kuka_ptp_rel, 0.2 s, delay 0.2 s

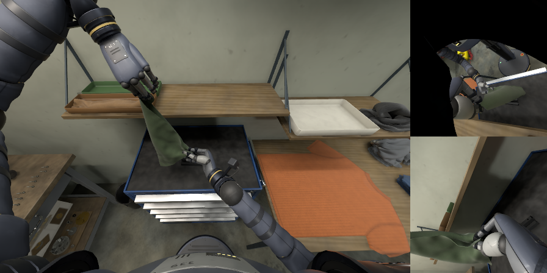R joints 0 17 -44 121 -13 -27 134, 439 73 1204, 29 95 13, 92 -24 -32, 0, tips 13 41 125, 20 52 126, 3 49 125, -13 47 121, -28 49 109. L joints 100 44 -67 92 125 -106 -94, 472 173 1432, 36 -13 -92, 83 50 25, 0, tips 11 -42 125, 20 -50 125, 5 -52 126, -13 -47 122, -27 -49 109. Torso joints 936. Base. Head 0 49. Camera 129 0 1645, 66 0 -75, 0 -100 0

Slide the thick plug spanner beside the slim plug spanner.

R: PTP_REL {A1 1.16, A2 1.87, A3 -0.16, A4 1.34, A5 -0.02, A6 -1.95, A7 -1.71}
L: PTP_REL {A1 -0.69, A2 1.39, A3 0.20, A4 1.71, A5 -0.47, A6 2.85, A7 3.68}
